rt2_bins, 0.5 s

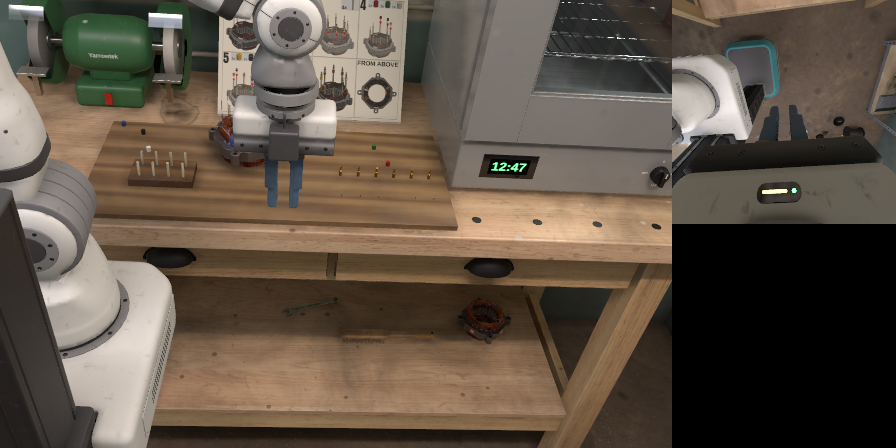R 86 -286 292, -1 0 -100, 1 -100 0, 14. Base. Camera -548 -306 767, 77 -6 -63, -1 -100 7

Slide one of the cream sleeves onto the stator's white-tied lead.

0 208 179 126 128 127 128 222 128 128 128
